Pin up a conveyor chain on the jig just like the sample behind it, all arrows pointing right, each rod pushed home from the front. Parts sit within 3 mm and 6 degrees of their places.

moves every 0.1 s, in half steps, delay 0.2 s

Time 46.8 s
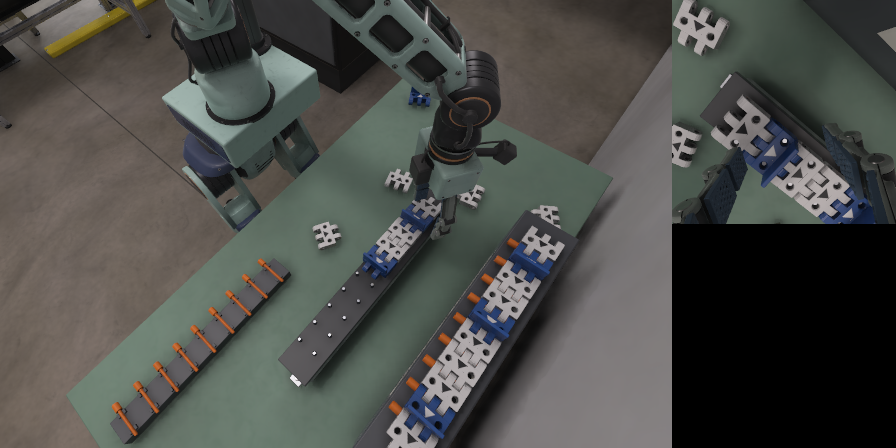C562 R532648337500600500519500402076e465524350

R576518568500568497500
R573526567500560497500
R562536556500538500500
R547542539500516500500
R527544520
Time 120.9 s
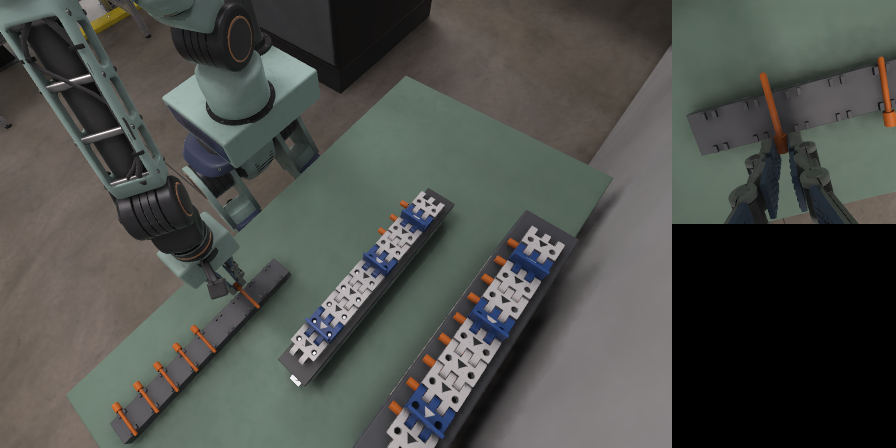C562 R438660309500600499434499425010e425517356

R597498569e543490517
R599500565e542494513
R593500557
R587498552
R579498548
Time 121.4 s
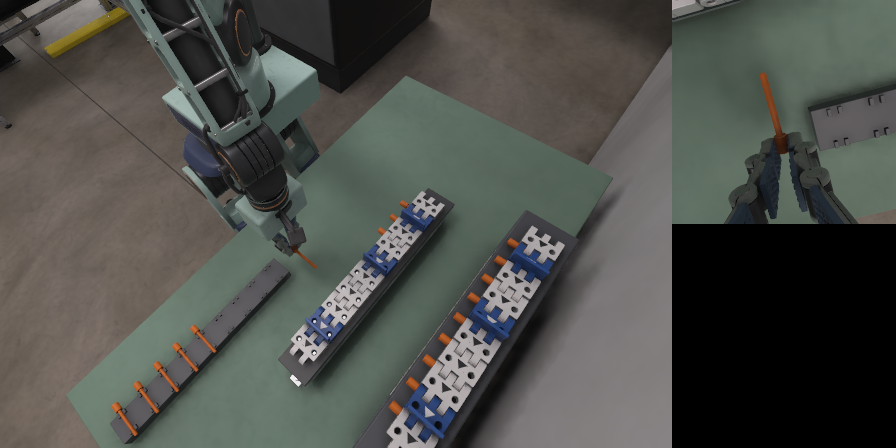C562 R465660328500600499434499425010e439513362

R565498536
R550498523
R538498504
R529498486
R516500485
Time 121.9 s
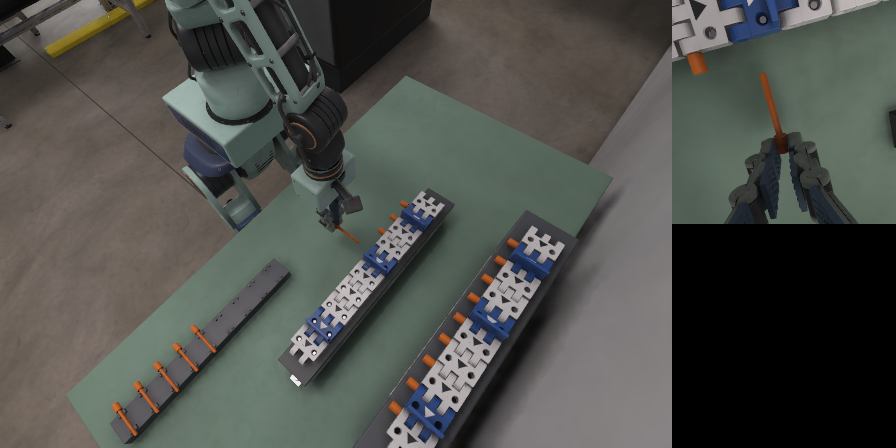C562 R484659339500600499434499425010e449513365

R507500492
R500500497
hold
hold
hold
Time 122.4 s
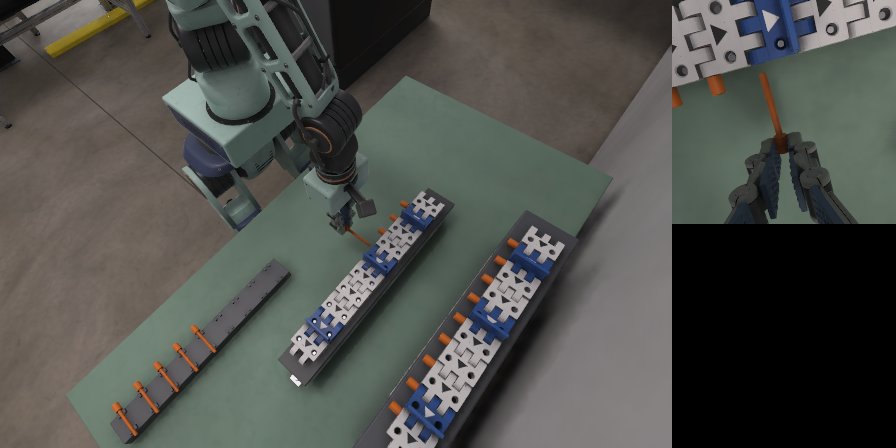C562 R489659337500600500434500425010e451514362

R502498499
R503498498
R507500492
R512500489
R518500484
R522500479
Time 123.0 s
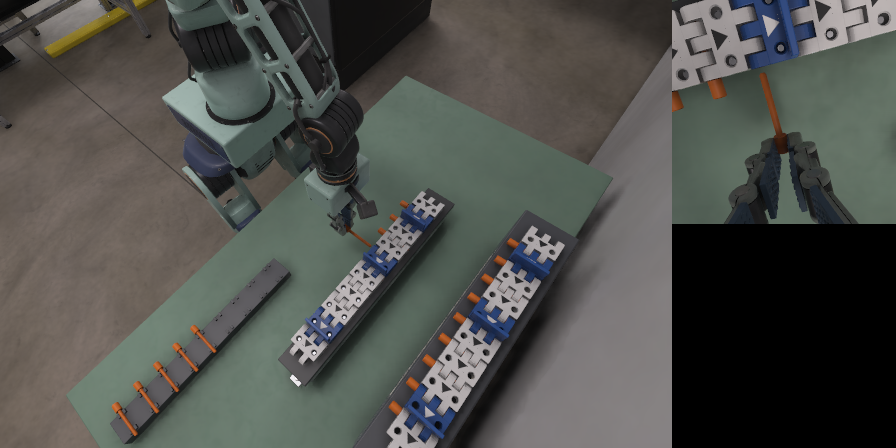C562 R489659336500600499434500425010e451514362

R528500474
R532500473
R531500474
R526502478
R521502484
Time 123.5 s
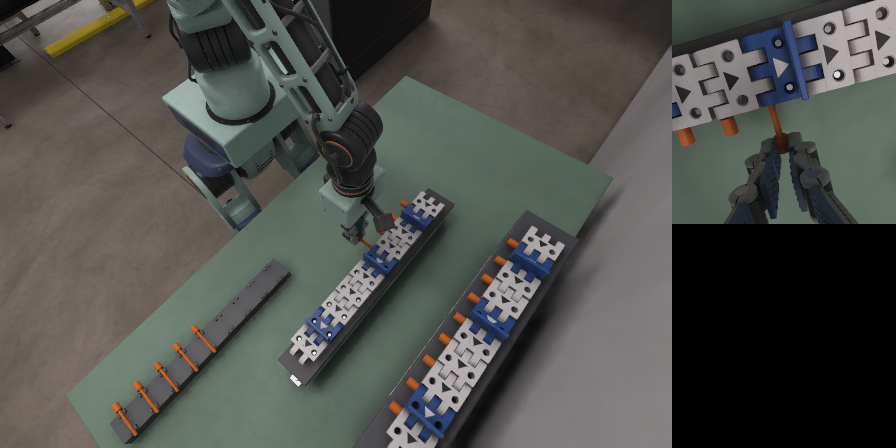C562 R496659330500600500434500425010e454517357

R516500491
hold
R502500499
hold
hold
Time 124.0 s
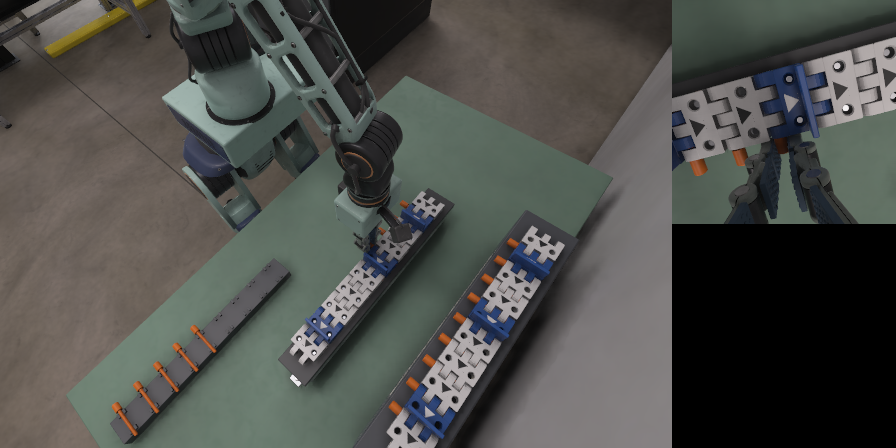C562 R501659326500600500434500425010e456519355

R502500499500500500520
hold
hold
hold
hold
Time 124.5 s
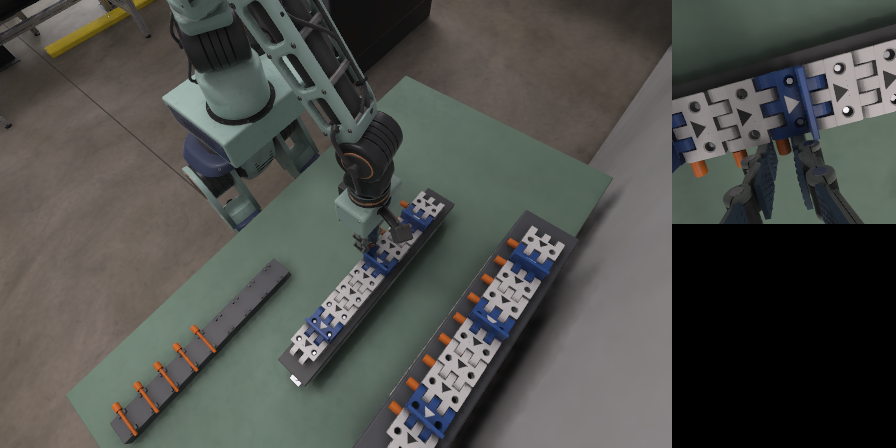C562 R501659326500600500434500425023e456519355

hold
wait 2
R489478506
R476456508
R449452496
R423464478
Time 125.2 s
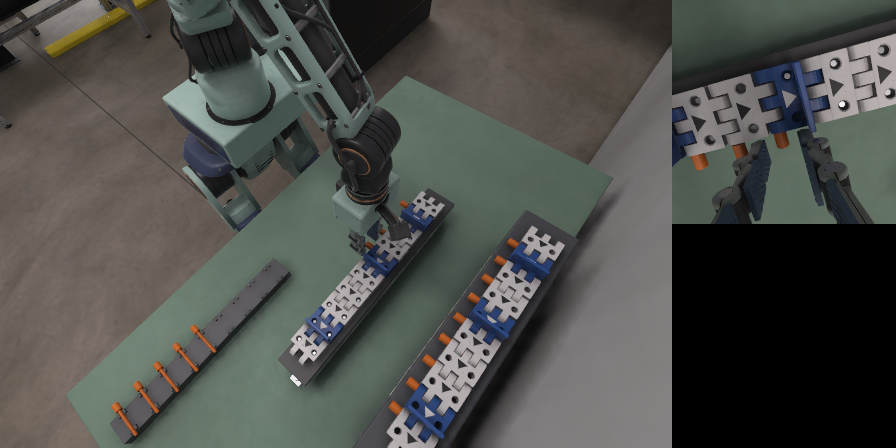C562 R499656327500600500434500425030e455518356

R404480462e446486518
R392494456e448492504
R394504452
R393508448
R399508449
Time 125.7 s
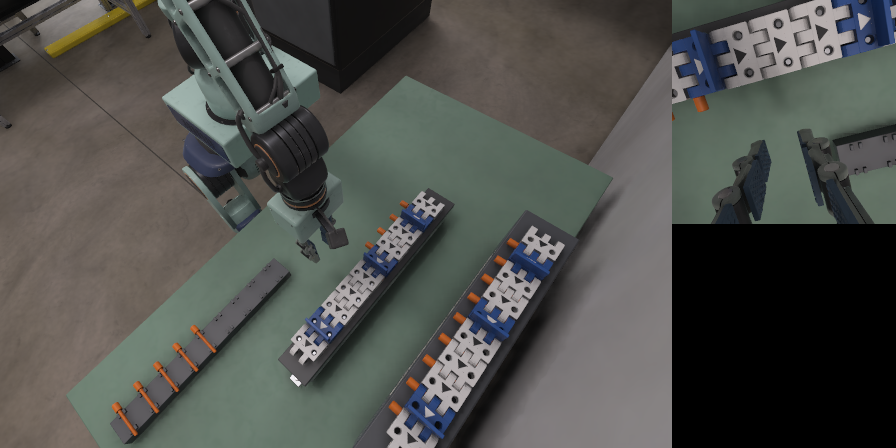C562 R475649319501600500434500425030e442512364

R400506450
R400504450
R395504451
R393506448
R395508447
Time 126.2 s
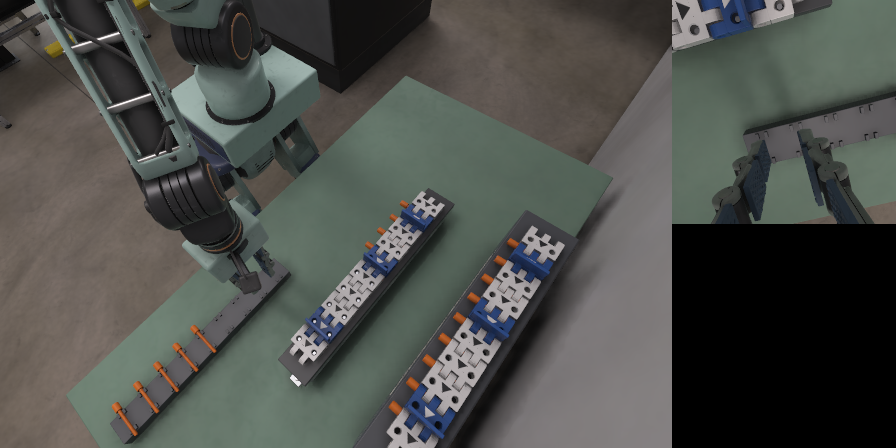C562 R447651305501600500434501425030e431514360

R399512446e450526473
R403518448e447530470
R423526461
R441534472
R466536485
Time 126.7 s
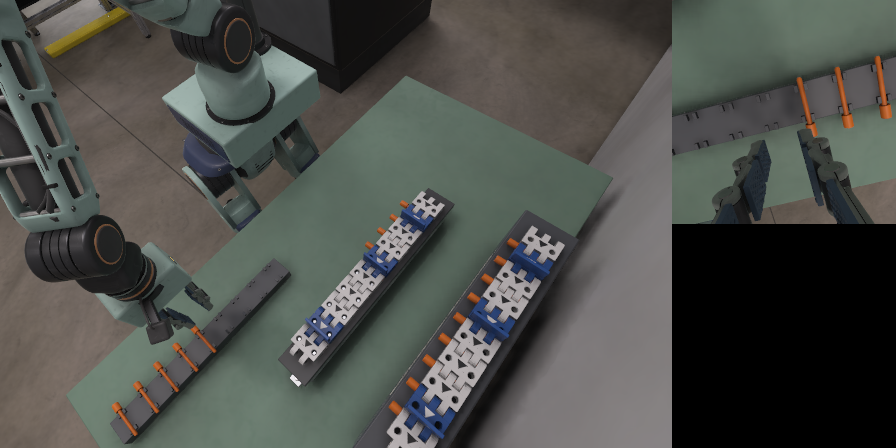C562 R420654291501600500434501425030e417520353

R488530494
R499520498
R502510499
hold
hold
